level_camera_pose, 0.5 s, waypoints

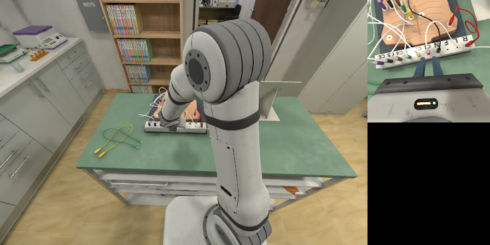R -37 582 513, 10 82 57, 99 0 -16, 18. Base. Head 0 48. Camera 690, 0 74 67, 100 0 0
R491646378510582557599500484018 B500500500 E500500

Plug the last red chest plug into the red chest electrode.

R494638376515582555599490487031
